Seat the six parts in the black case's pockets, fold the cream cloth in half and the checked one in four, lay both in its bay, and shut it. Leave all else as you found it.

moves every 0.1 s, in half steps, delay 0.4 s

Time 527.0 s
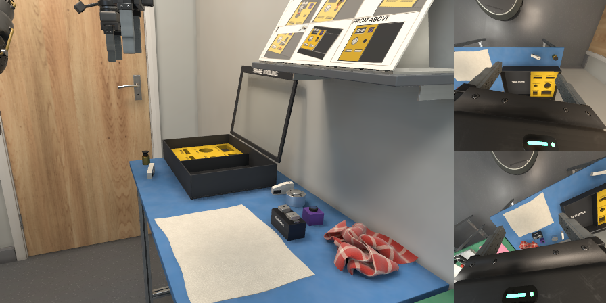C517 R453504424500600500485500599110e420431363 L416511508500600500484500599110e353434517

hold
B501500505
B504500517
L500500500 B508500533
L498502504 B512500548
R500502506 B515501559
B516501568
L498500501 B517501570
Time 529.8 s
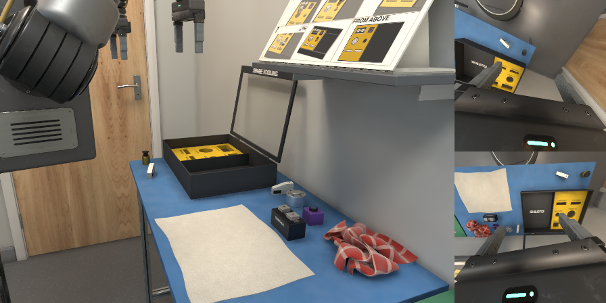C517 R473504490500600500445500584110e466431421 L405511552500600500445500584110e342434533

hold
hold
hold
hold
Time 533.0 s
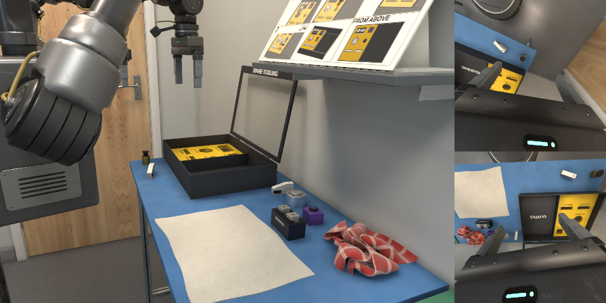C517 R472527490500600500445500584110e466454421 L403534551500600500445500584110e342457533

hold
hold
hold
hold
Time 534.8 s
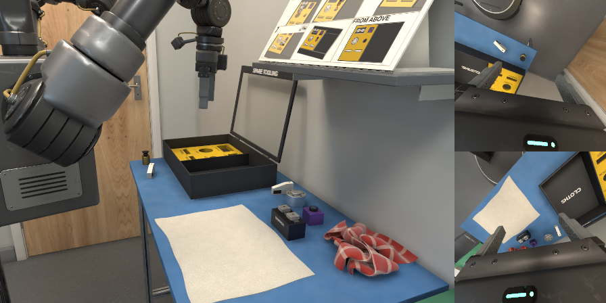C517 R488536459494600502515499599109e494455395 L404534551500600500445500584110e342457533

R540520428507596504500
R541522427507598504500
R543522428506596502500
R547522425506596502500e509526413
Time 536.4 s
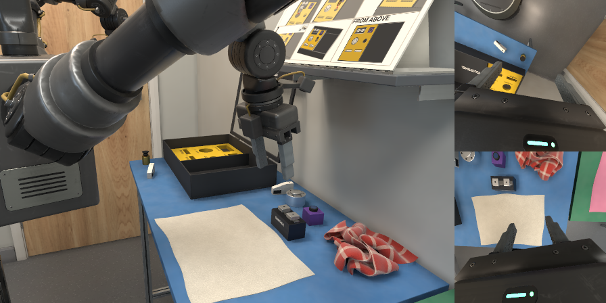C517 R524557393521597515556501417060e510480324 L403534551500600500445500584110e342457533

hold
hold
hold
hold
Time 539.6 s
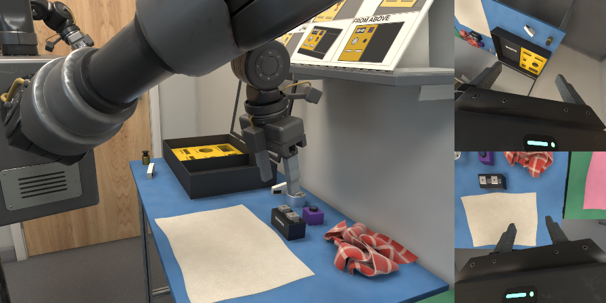C517 R525559387522597514555500417060e509486317 L389522542559581493469531590110e297498531

L517480471513524480500e524552537
L518478469515524481500e531540537
L518478469517524482500e534536539
L518476469518524483500e535526538
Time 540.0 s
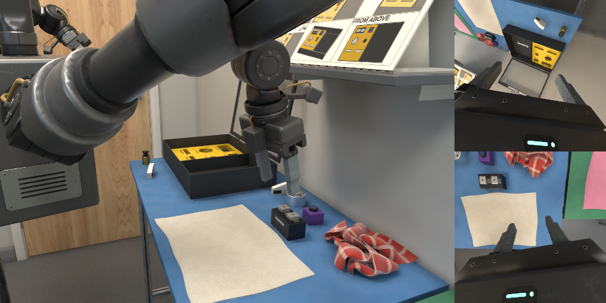C517 R524559387522597514555500417060e509486317 L392519537569571487487530594110e297511536

L516474468520524484500e538518537
L516472465522524485500e540504534
L514470464526522486500e539500535
L511468464528522487500e538490530
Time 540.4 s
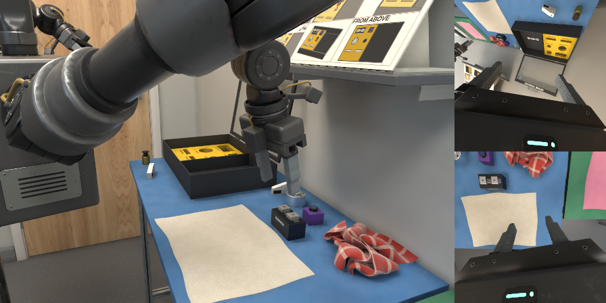C517 R525559387522597514555500417060e509486317 L395515531576563483506520598110e302520543

L509470465527520489500e538484525
L507470464528518490500e537478524
L506472466530518491500e536470519
L512476467533518493500e537458517
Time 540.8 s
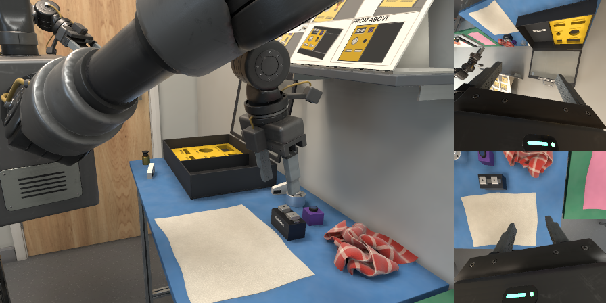C517 R525559387522597514555500417060e509486317 L398509525579558481522502597110e310522550

L535490475537524503500e545440515
L565514488538530515500e562430519
L587540502531532525500e573430520
L593560508528532530500e581436520
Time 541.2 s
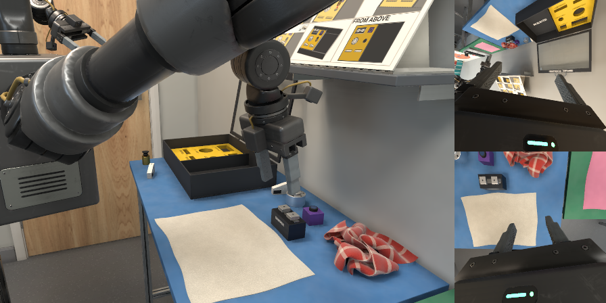C517 R525559387522597514555500417060e509486317 L400503518580557482534481592110e318518555

L584574510525532531500e580448517
L573580510523530530500e579456514
L564586509522530529500e577462510
L554588509521530526500e573466505
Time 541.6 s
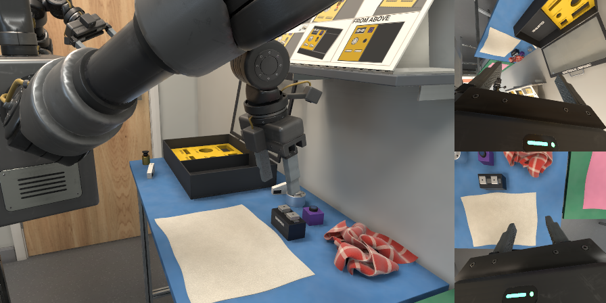C517 R525559387522597514555500417060e509486317 L413507516569570482554466577110e330505559

L546590511521528526500e574470503
L536588511520526525500e573476502
L527586510518526524500e569480500
L518584512516526523500e564482497
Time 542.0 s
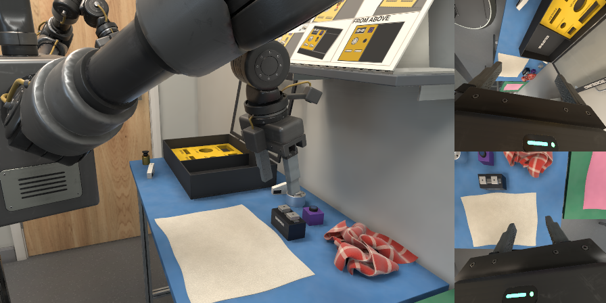C517 R525559387522597514555500417060e509486317 L427523517549585481576469557110e346495561

L513578513515524522500e560486496
L507574514515522522500e555486496
L501566513514520519500e552490494
L498560513512520518500e547492495
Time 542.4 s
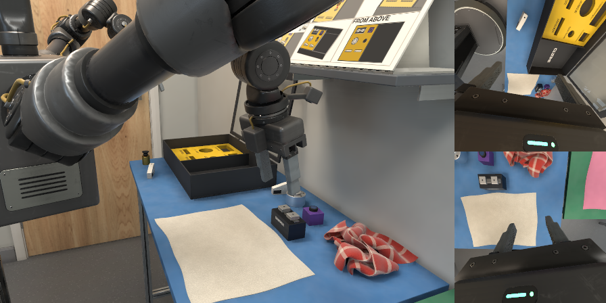C517 R525559387522597514555500417060e509486317 L434541520530594486590477537110e360490562

L496554514512518515500e542494494
L493546514510516514500e537496495
L492540512508514513500e532496495
L493532510508510510500e528496494
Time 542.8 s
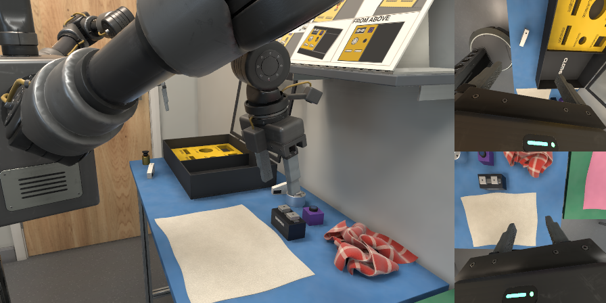C517 R525560387522597514555500417060e509486317 L435555522515599492597487521110e371487561

L493526510506508509500e520496494
L493518507506508506500e515498495
L494514506504506505500e511498498
hold
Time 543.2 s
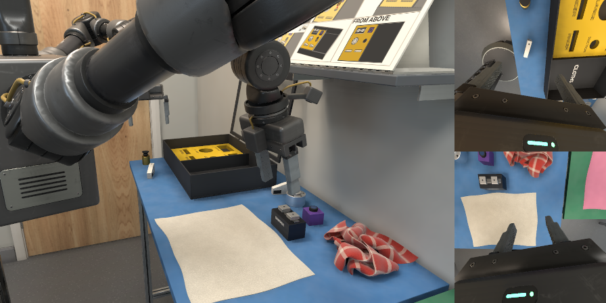C517 R525559387522597514555500417060e509486317 L434563525505600496599495511110e379486560

hold
L500500500
hold
hold
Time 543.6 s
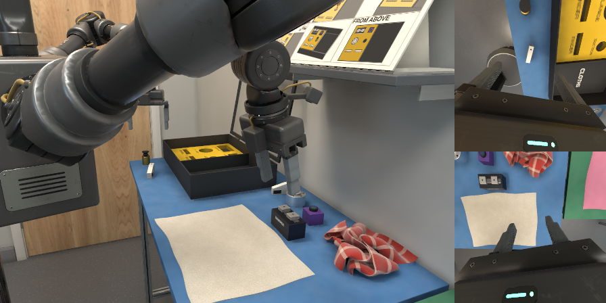C517 R525559387522597514555500417060e509486317 L433568526500600500600500505110e382486559

L502526501500500500460e508500498
L502556501500500500460e518512502
L502586501500500500460e528536511
L502602501500500500460e536560519
L500602500498500499460e530564520
L498588499e526560515
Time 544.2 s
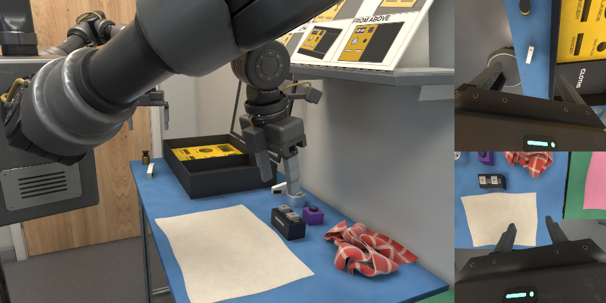C517 R525559387522597514555500417060e509486317 L433570526500600500600500505110e383486559

L497564498e516554513
L497542498e512542508
L498522499
hold
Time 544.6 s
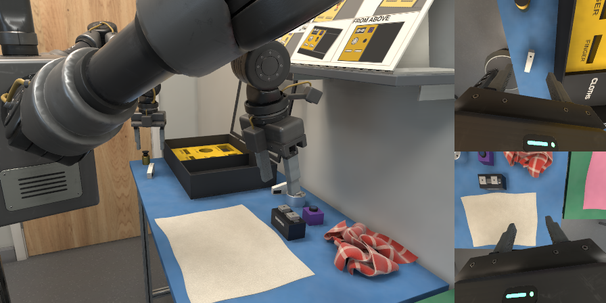C517 R525560387522597514555500417060e509486317 L433588527500600500600500505070e390495562

hold
L500500500
hold
hold
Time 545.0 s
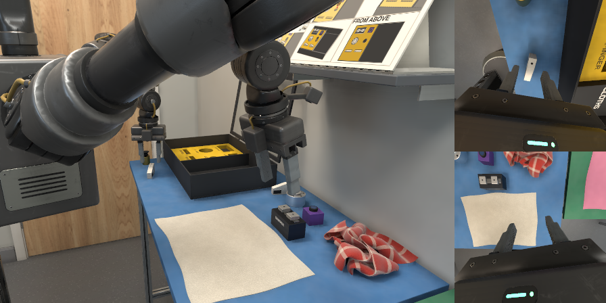C517 R525559387522597514555500417060e509486317 L433598526500600500600500505046e392503564

L500520500
L498538499502498501500
L498540499
L500528500500498500460
L500514500500500500460
L498506499500500500460
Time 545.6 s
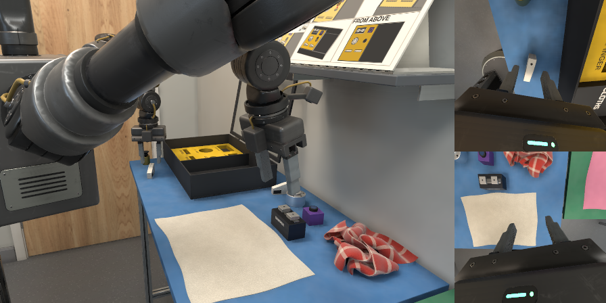C517 R525559387522597514555500417060e509486317 L433599526500600500600500505046e392504564

L500500500500500500462
L500500500
hold
hold
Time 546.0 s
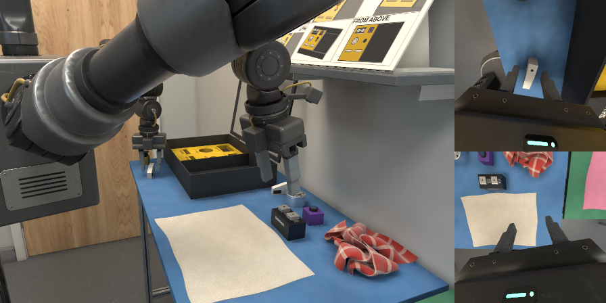C517 R525560387522597514555500417060e509486317 L433606526500600500600500506038e395509564

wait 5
L500498500
L501490506
L503476514
L507456526500498500500
L510438535500496500500
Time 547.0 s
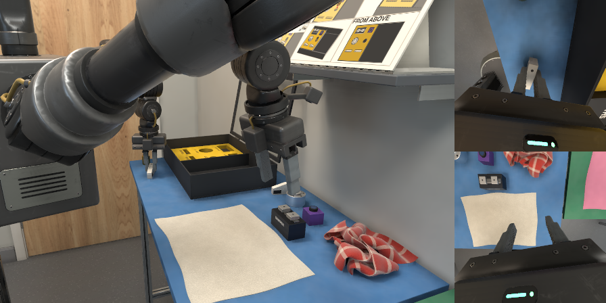C517 R525559387522597514555500417060e509486317 L433606526500600500600500506015e395509564

L516420549500490500500
L519412555500484500500e462446492
L521420559500482500500
L525436557500482500500e488454485
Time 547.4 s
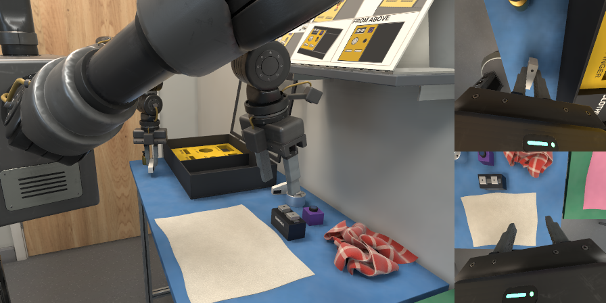C517 R525560387522597514555500417060e509486317 L434600530500600500600500507015e392506564

L531460554502482501500e505462484
L541478558502482501500e520476487
L551506567500480500500e533500493
L559530575500480500500
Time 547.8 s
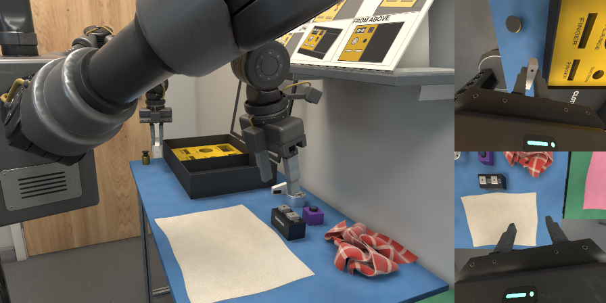C517 R525559387522597514555500417060e509486317 L437584541500600500598500517015e384497563

L562550577501482498500
L558558569503488499500
L543552555503492499500
L531540540
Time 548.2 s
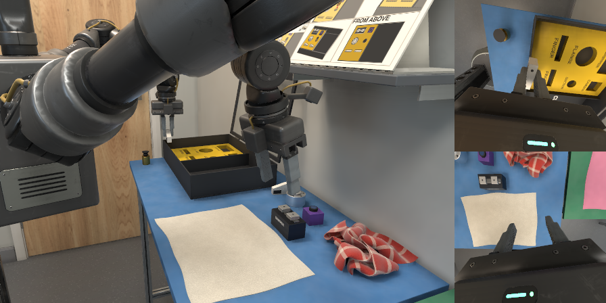C517 R525559386522597514555500417060e509486317 L446581553499600499595501530015e387492561

L520526525
L512520518
hold
hold
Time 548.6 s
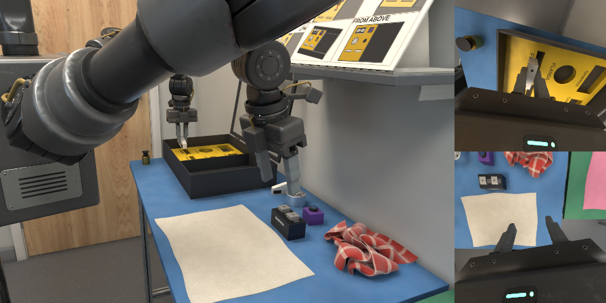C517 R525560387522597514555500417060e509486317 L456591565499600500593501538015e399499560

L500500500
hold
hold
hold
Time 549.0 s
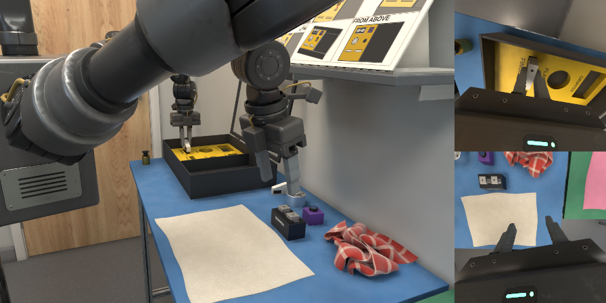C517 R525559387522597514555500417060e509486317 L459594569499600500593500538015e402502560

L500502500
L498506499
L498510499
L500512500498500499500
L500512500
L500512500
L500512500
